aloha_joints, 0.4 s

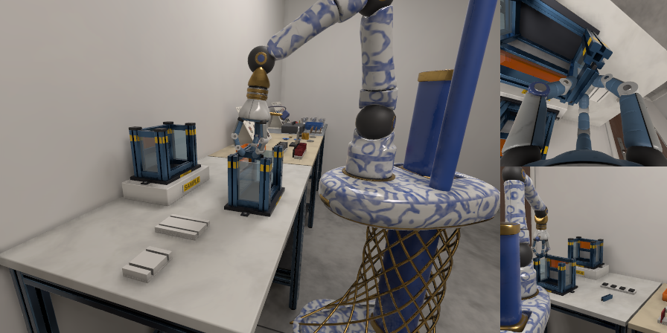R joints -40 11 -47 119 14 48 -74, 452 -13 190, 12 3 -99, 52 85 9, 26, tips 0 -19 147, 19 11 146, -19 11 146. Torso joints 593. Base. Camera 603 699 355, -20 -94 -28, -98 20 1
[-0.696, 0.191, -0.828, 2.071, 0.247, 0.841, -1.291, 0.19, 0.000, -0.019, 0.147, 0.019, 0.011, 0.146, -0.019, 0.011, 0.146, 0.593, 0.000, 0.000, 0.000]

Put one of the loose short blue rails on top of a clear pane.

[-0.638, 0.241, -0.806, 2.031, 0.315, 0.901, -1.374, 0.08, 0.000, -0.005, 0.140, 0.014, 0.001, 0.143, -0.015, 0.002, 0.143, 0.593, 0.000, 0.000, 0.000]
